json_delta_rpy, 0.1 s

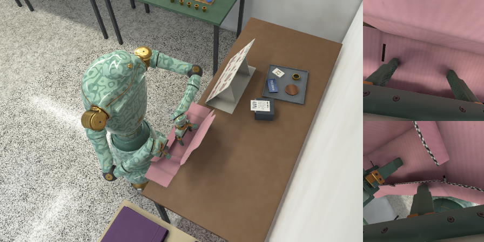R 393 -92 57, 3 46 -89, -6 -89 -46, 0. L 452 41 16, 16 0 -99, 1 -100 0, 100. Base. Camera 984 -717 1715, -31 42 -85, 87 48 -7

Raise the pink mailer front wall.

{"right": {"position": {"x": 2.7, "y": 0.1, "z": -5.0}, "rotation": {"roll": -1.0, "pitch": 0.1, "yaw": 0.6}}}
